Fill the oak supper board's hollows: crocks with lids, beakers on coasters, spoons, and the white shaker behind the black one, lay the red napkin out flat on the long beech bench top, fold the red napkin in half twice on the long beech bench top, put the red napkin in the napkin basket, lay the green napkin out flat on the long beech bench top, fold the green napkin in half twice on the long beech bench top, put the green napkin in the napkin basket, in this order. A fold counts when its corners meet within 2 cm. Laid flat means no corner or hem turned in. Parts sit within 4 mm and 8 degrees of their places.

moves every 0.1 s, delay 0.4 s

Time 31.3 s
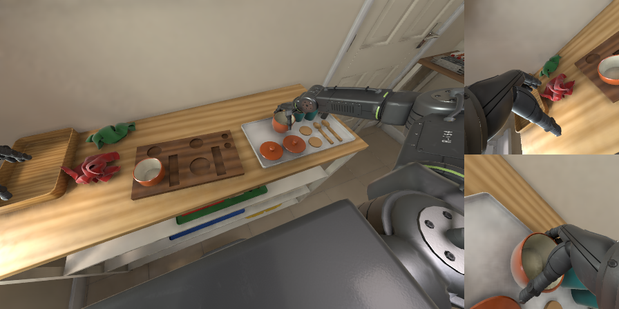C556 R558624386500600500464500593081t513476596i518598600m503596601r490593601l476592583e605550307 L382575285500600500536500407081t513510603i518411604m503410605r489410602l476412586e379558194 E480555

Rt499501500i500498499
hold
Rt499504502i500493502m500495503r500498501l500498502
Rt500505503r500495502l500496503
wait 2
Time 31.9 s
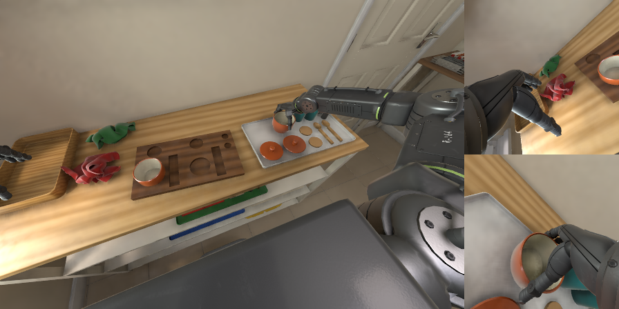C556 R558624386500600500464500593081t513476595i518596601m503597600r490594600l476592583e605550307 L382574284500600500536500407081t513510603i518411604m503410605r489410602l476412586e379558194 E480555

hold
Ri499495502
Rt500501500
Rt500503501i499494503m500499501
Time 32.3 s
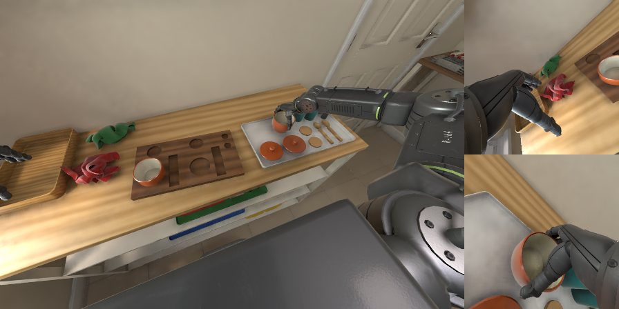C556 R559624386500600500464500593081t513481598i518593601m503592603r490590602l476588586e605550307 L382574284500600500536500407081t513510603i518411604m503410605r489410602l476412586e379558194 E480555

Rt500506502i499491503m500497501r500498500l500498501
Rt500507503i499490504m500496502r500497500
R500499499t500507503i499488504
Rt500508503m500497501r500497501
R500499499t500509503i499486505r500496501
R500498499
R500497499t499510503i499484505m500495501r501496501
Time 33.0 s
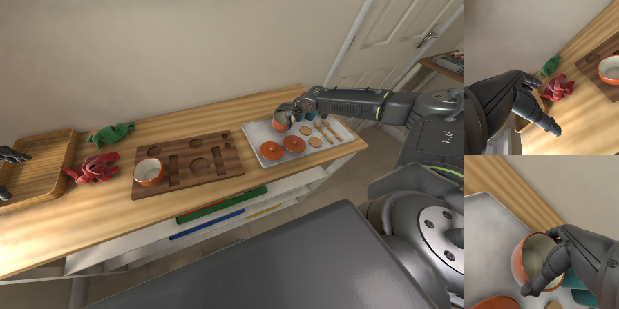C556 R558624386500600500464500593081t513483599i518594602m503590604r489588602l476586587e605550307 L382574284500600500536500407081t513510603i518411604m503410605r489410602l476412586e379558194 E480555

R500497499t498511503i499481506
R500496499
R500496499t497513503i499481505m501494501
R500495499
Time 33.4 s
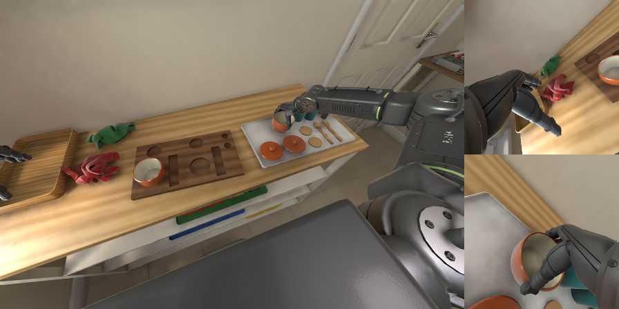C556 R558624385500600500464500593081t514484600i518596601m503591604r489588602l476586587e605550307 L382574284500600500536500407081t513510603i518411604m503410605r489410602l476412586e379558193 E480555

R500495499t497513503r502495501
R500494499
R500493498
R500492498t496512503m501493501r502494501
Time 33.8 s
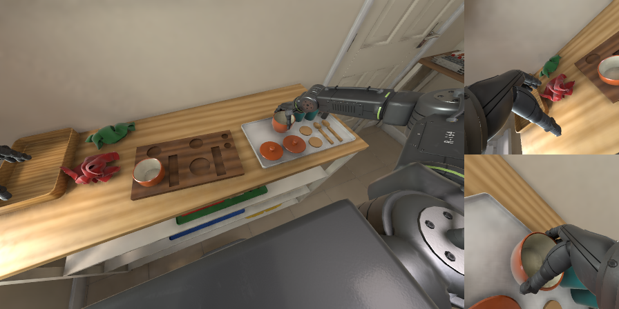C556 R558623385500600500464500593081t514485601i519594602m503591605r489588602l476586587e606550306 L382574284500600500536500407081t513510603i518411604m503410605r489410602l476412586e379559193 E480555

R500491498
R500490498
hold
R500494499
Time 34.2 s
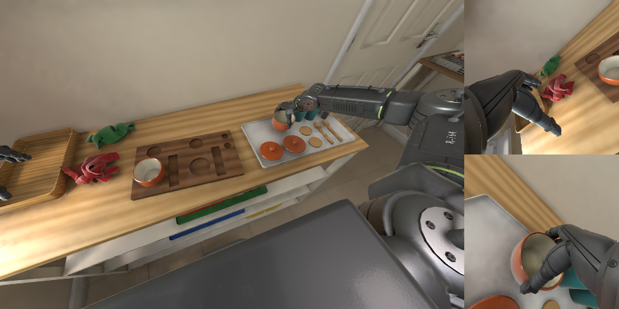C556 R558622385500600500464500593081t514485601i519593602m503591605r489588602l476586587e606549306 L382574284500600500536500407081t513510603i518411604m503410605r489410602l476412586e379559193 E480555

Rt496512503i497483505
hold
hold
R498494498
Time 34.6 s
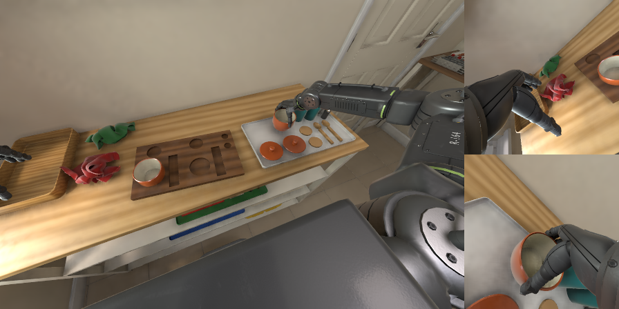C556 R558620385500600500464500593081t513484600i519593602m503591605r489588602l476586587e606549305 L382574284500600500536500407081t513510603i518411604m503410605r489410602l476412586e379559193 E480555

R496489497
R491483494
R485480490t497512503r502493502
R474483484
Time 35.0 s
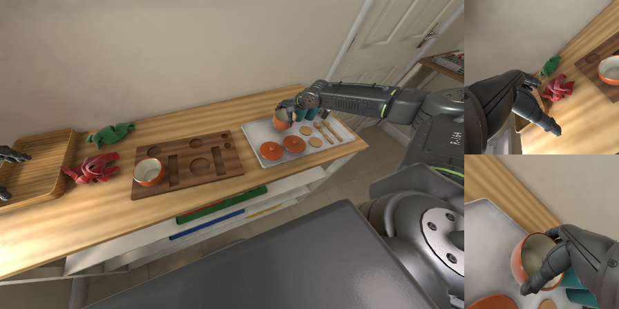C556 R558619385500600500464500593081t513483600i519594602m503591605r489588602l476586587e607549305 L382574284500600500536500407081t513510603i518411604m503410605r489410602l476412586e379559193 E480555

R465487478
R457491473
R454494471500500501500e492496508
R452496470e488496512
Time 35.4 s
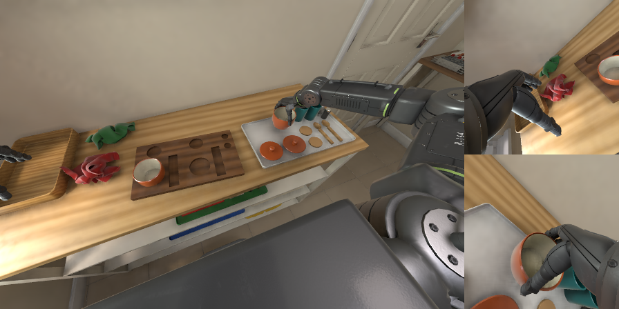C556 R555615383500600500464500593081t513483600i518594602m503591605r489588602l476586587e607548304 L382574284500600500536500407081t513510603i518411604m503410605r489410602l476412586e379559193 E480555

R451498469
R451500468
R452500469
R452501469499499501500
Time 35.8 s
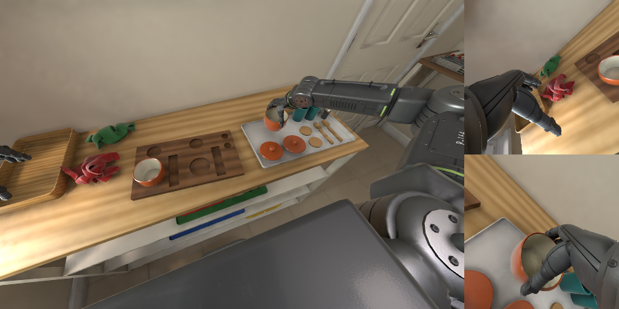C556 R543612375500600500464500593081t513483600i518594602m504590605r489588603l476586587e606547306 L382575284500600500536500407081t513510603i518411604m503410605r489410602l476412586e379559193 E480555

R452501469e475499521
R451501469e470498523
R451500469
R451499468t498512503i497481505m500493501r503493502
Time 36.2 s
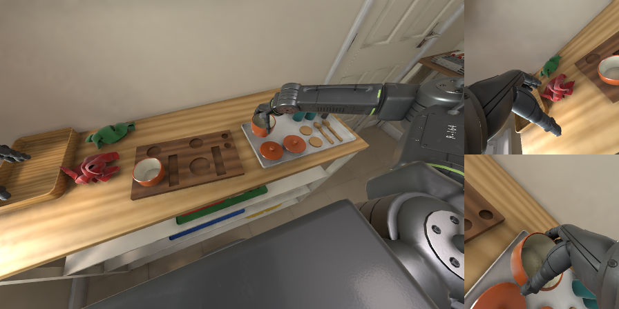C556 R528612366500600500464500593081t513483600i518594602m504590605r489588603l476586587e600547311 L382574284500600500536500407081t513510603i518411604m503410605r489410602l476412586e379558193 E480555

R452498468
R452498468
R452498468499500501500e456501521
R453498469e454501520
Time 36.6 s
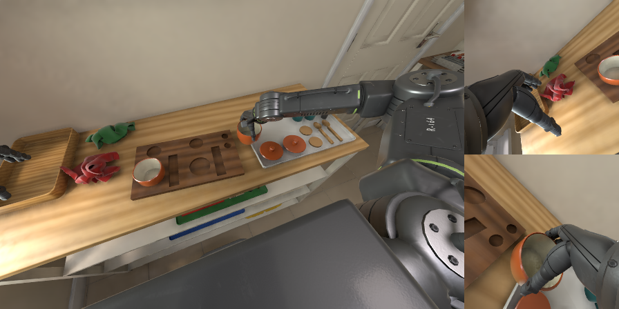C556 R512613356499600499464500593081t513483600i518594602m504590605r489588603l476586587e591546318 L383574284500600500536500407081t513510603i518411604m503410605r489410602l476412586e379558193 E480555

R454498469e452499517
R453499469e447493516
R452500468e441485514
R452500469e436478510
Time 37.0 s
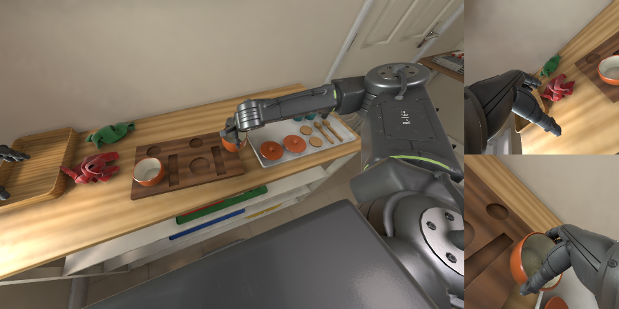C556 R497612346499600499464501593081t514483600i518593602m503590605r489588603l476586587e578547324 L383574284500600500536500407081t513510603i518411604m503410605r489410602l476412586e379558193 E480555

R455502470e437476506
R461505473e443484502
R468506477e451488499
R476507482e462492498
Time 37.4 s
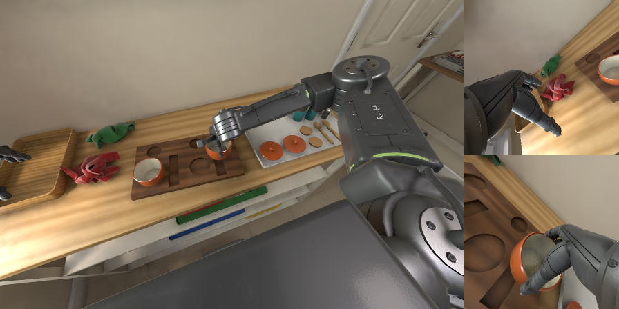C556 R483613336498600498464501593081t514483600i518593602m503590605r489588603l476586587e561544329 L383574284500600500536500407081t513510603i518411604m503410605r489410602l476412586e379558193 E480555

R484506487e472493497
R491504492e483496498
Re491497498
hold
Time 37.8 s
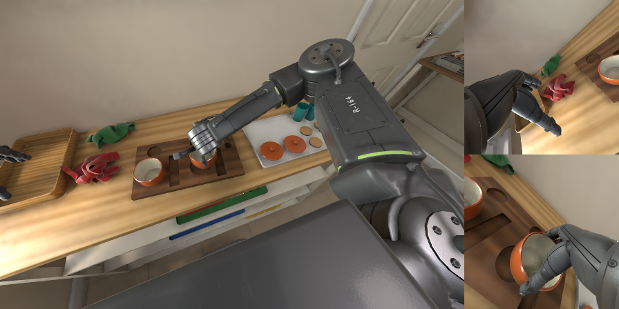C556 R470615328499600498464501593081t514483600i518593602m503590605r489588603l476586587e545539329 L383575284500600500536500407081t513510603i518411604m503410605r489410602l476412586e380559193 E480555

Rt496512503m501493501
hold
hold
hold
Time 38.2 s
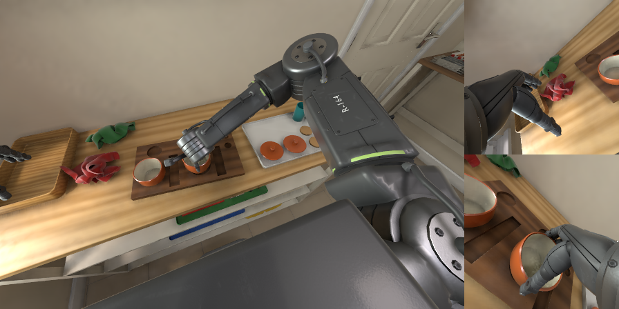C556 R467616326498600498464501593081t514483600i518593602m503590605r489588603l476586587e540538328 L383574284500600500536500407081t513510603i518411604m503410605r489410602l476412586e380558193 E480555

hold
hold
R502498500
hold
hold
R502499499
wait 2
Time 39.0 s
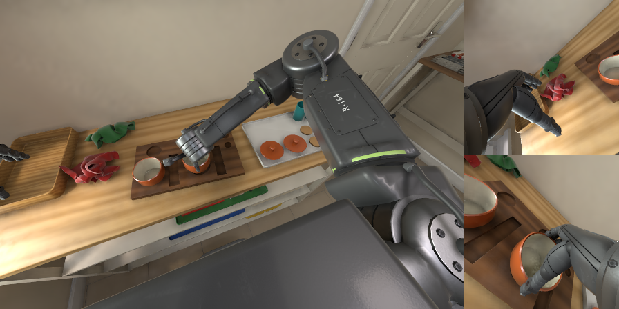C556 R467616326498600498463501593081t513483600i518593602m504590605r489588603l476586587e540537328 L383573284500600500536500407081t513510603i518411604m503410605r489410602l476412586e379557193 E480555

R502500499
R502501500500500498500
R503503500501500497500
R503504501
R503505501502500497500
R503505500
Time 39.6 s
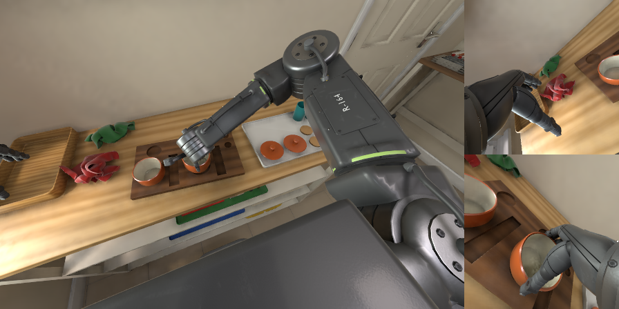C556 R467616326499600498463501593081t513483600i518593602m504590605r489588603l476586587e540537328 L383573284500600500536500407081t513510603i518411604m503410605r489410602l476412586e379558193 E480555

R503505500
R502505500
R502505500
R502505499
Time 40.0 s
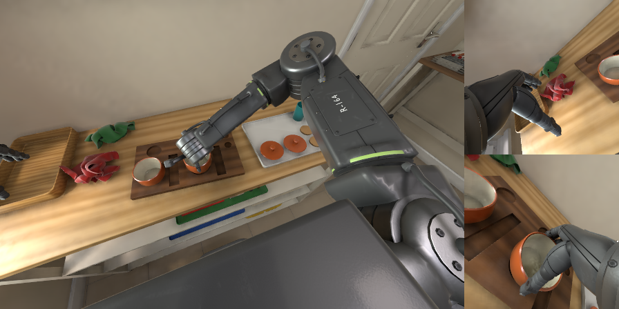C556 R468618326502600500463501593081t513483600i518593602m504590605r489588603l476586587e539538328 L383573284500600500536500407081t513510603i518411604m503410605r489410602l476412586e379557193 E480555

R502505499
R502505499
R501506500
R501506500
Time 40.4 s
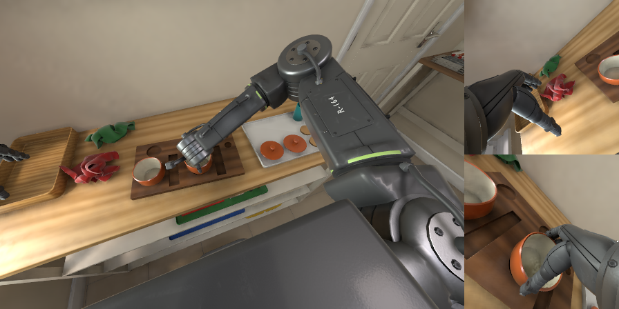C556 R468620326502600500463501593081t513483600i518593602m504590605r490588603l476586587e539539328 L383573284500600500536500407081t513510603i518411604m503410605r489410602l476412586e379557193 E480555

hold
R502498500i499483504m500492501r502494501
R502498500
hold
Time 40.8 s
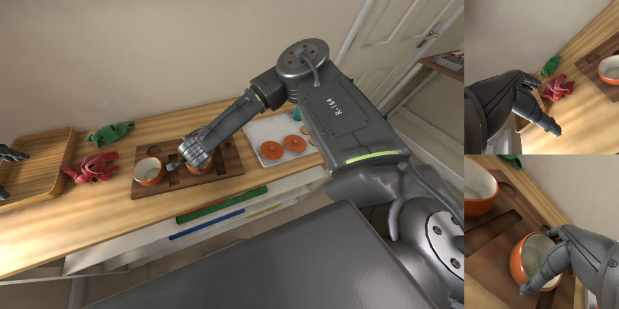C556 R468621327502600500463501593081t514483600i518593602m504590605r490588603l476586587e538540328 L383573284500600500536500407081t513510603i518411604m503410605r489410602l476412586e379557193 E480555

hold
hold
hold
R502500499t499510503i498489503m500494501r502496501
